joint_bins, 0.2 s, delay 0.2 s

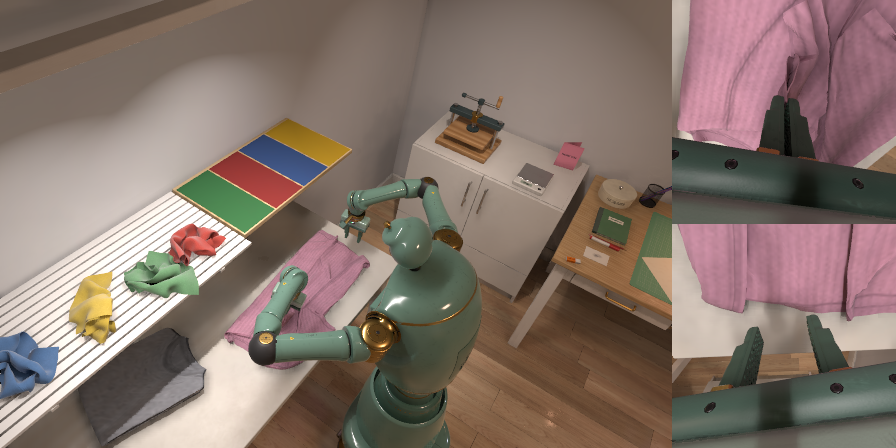R joints 105 55 -93 113 123 -107 -8, 485 -253 873, 0 0 -100, 98 17 0, 45. L joints 113 51 -103 124 110 -94 28, 472 202 873, 18 0 -98, -95 -26 -17, 3. Torso joints 213. Base. Camera -162 965 2302, 37 -61 -70, -81 -58 8

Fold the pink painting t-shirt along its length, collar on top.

128 128 128 127 128 128 128 104 128 128 128 127 128 128 128 0 128 142 128 128
